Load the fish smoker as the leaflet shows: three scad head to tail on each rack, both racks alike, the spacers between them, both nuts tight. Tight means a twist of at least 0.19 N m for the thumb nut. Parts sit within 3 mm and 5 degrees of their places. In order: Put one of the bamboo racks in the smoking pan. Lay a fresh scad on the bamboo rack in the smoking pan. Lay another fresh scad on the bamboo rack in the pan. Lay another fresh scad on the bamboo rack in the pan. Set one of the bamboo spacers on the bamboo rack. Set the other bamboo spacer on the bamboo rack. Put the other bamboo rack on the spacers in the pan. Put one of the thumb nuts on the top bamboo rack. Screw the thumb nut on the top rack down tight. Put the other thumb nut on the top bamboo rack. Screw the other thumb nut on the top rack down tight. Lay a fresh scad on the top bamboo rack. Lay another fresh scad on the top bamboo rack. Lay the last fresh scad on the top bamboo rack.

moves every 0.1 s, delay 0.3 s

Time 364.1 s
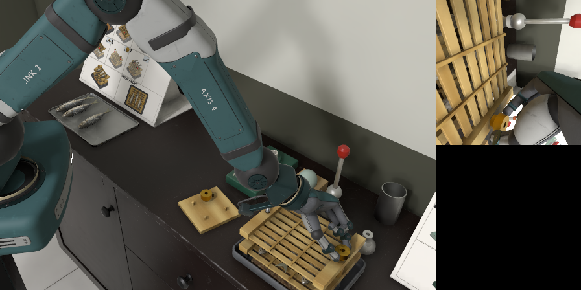C537 R558658383546569444569513572013t516526624i516564625m506544572e468541391

Ri502487496m500500497
R501500500503503503500t501515496i502486496m500500497
R501499500506505506500m500500497
R502499500508507508500m500500497
R502499499508508508500m500500497
R502499499509509508500
R502499499509510508500m500500497
R502498499509511507500
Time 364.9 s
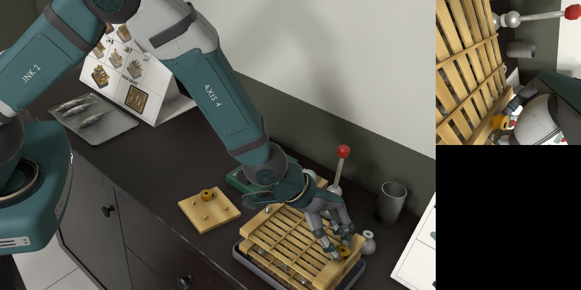C537 R558658383535577447573513567012t515526624i516564625m506544568e467541391

R502499499509512506500
R501499499509512505500m500501498
R501499499508511505500
R501499498507510504500
R501499498506509503500
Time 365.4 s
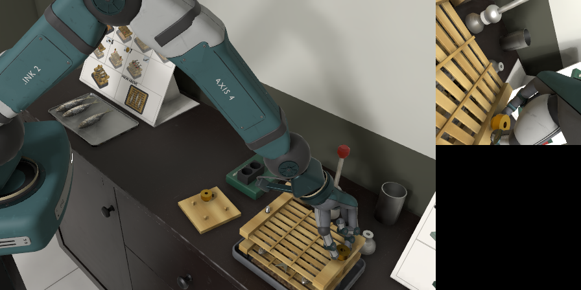C537 R558658383514589457584513553012t515526624i516564625m506544565e468542390

R500500499504505502500
R500500499501502501500t504515496
hold
hold
R500499499502504501500
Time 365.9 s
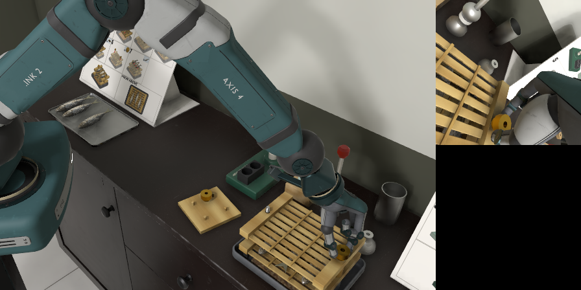C537 R558658383503594465590513541013t514527624i516564625m506545563e469543389

R500499499505508502500
R500500499507511503500
R500500499507512503500
R500500498508513502500
R500499498508514502500
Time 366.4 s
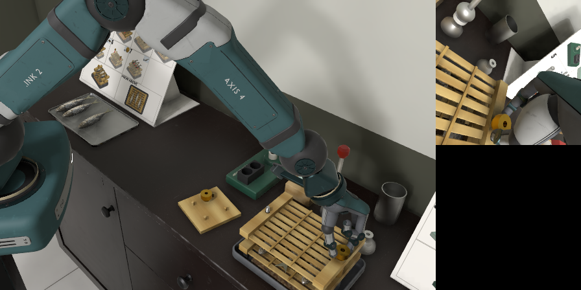C537 R558658383498595470593513534013t515527624i516564625m506545563e469543388

R500499498508514502500
R500500498508514501500
R500500499507513501500
R500500499507513501500
R499500499506512500500
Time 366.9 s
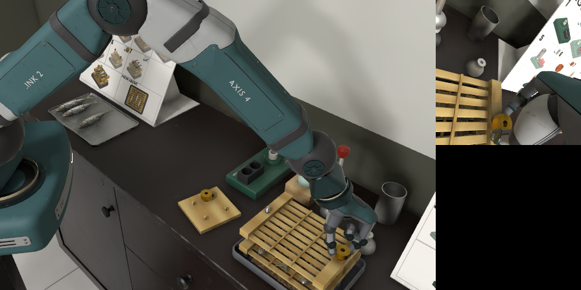C537 R559658382489598486599513511012t515527624i516564625m506545563e470544387

R499500499505510500500
R499500499503506500500
hold
hold
R499500500502505500500
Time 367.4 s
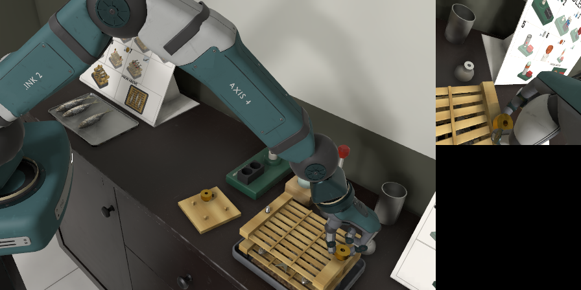C537 R559658382487599500599513492012t515527624i516564625m506545563e470544386

R499499499505509499500t504514497i501486496
R499499499506511499500
R499500499507512499500
R499500499507513498500
R498499499507514498500t503513496i502487496
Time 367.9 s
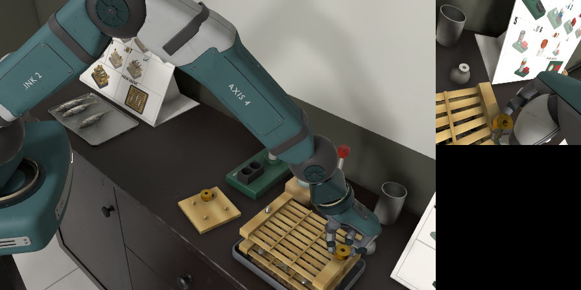C537 R559657382488599507598513483012t516528624i515565625m506545563e470544386

R498500499508514498500t503511497i502488497
R498500499508514497500t503510497
R498500499507513496500
R498500499507512496500
R498500499506511497500
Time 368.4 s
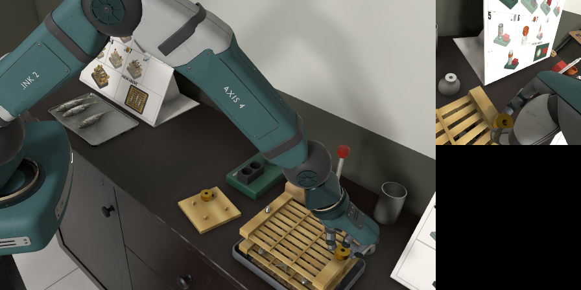C537 R559657382496597523591513460012t516528624i515565625m506545563e469543385

R498500499506509497500t502511497i502485495
R498500500503506498500
Rt502512497i502484495
Rt502513497i502485496
hold
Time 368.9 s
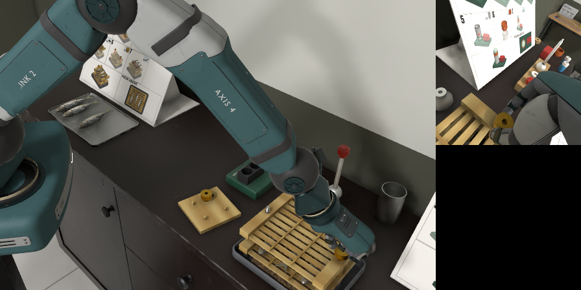C537 R558657382508594533582513444012t517528624i515565625m506545563e468542385

R499499500500501500500
R498500500502504498500
R498500500505508497500t501512497i502486496
R497500500506510496500t501510497i502487496
R497500500507511494500t501509497i502488496
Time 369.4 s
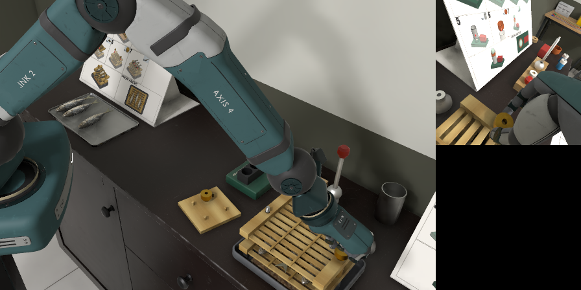C537 R558657382509593534581513443012t517528624i515565625m506545563e467542385

R497500500508511493500i502488497
R497501500508511492500t501510497i502486496
R497501500508511491500t501512497i502484496
R497501500509511490500i502484495
R496501500509510490500t502513497
